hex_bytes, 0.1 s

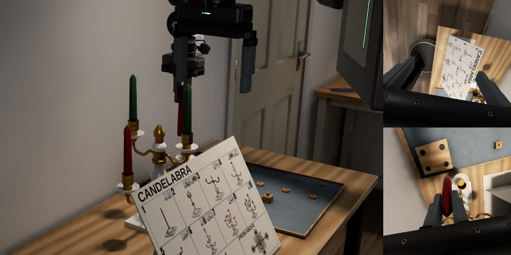R -15 398 1492, -1 100 0, 86 1 -51, 17. L 39 199 872, 0 100 0, -83 1 55, 110. Camera 1507, 1 31 95, 100 -3 0

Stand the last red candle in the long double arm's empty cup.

7938757DF800800800EDF800800800800800800000
